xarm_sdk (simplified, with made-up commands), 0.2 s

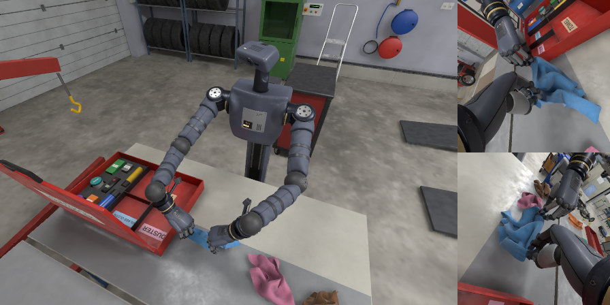R 670 -95 156, 3 -2 -100, 11 99 -1, 0, tips 16 44 122, 22 57 125, 4 54 124, -13 52 122, -28 54 109. L 670 55 160, 4 -1 -100, -24 97 -2, 0, tips 14 -51 120, 28 -51 124, 4 -57 126, -12 -50 122, -28 -51 109. Base. Camera 1011 228 982, -69 -28 -67, -38 92 1
right.set_servo_cartesian([670.1, -95.0, 156.3, -179.2, 1.8, 173.8])
right.set_gripper_position(0)
right.move_thumb(16.0, 44.5, 122.2)
right.move_index(21.7, 57.1, 125.5)
right.move_middle(3.9, 54.3, 124.0)
right.move_ring(-12.6, 51.6, 121.5)
right.move_little(-28.0, 53.8, 109.1)
left.set_servo_cartesian([670.4, 55.1, 160.2, -178.8, 1.9, -166.3])
left.set_gripper_position(0)
left.move_thumb(14.3, -50.7, 119.8)
left.move_index(28.3, -51.3, 124.3)
left.move_middle(3.8, -57.3, 126.0)
left.move_ring(-12.3, -49.6, 121.9)
left.move_little(-27.6, -51.1, 109.5)
base.move(0.0, 0.0, 0.0)

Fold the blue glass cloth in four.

right.set_servo_cartesian([669.6, -95.4, 171.2, -179.2, 1.8, 173.8])
right.move_thumb(17.1, 59.6, 114.8)
right.move_index(20.5, 45.4, 121.2)
right.move_middle(4.3, 51.2, 122.6)
right.move_ring(-12.6, 52.0, 121.6)
left.set_servo_cartesian([670.5, 55.0, 174.9, -178.8, 1.9, -166.3])
left.move_thumb(19.3, -72.0, 107.3)
left.move_index(19.4, -36.7, 117.1)
left.move_middle(4.7, -45.0, 120.0)
left.move_ring(-12.3, -49.9, 121.9)
left.move_little(-27.5, -51.0, 109.5)
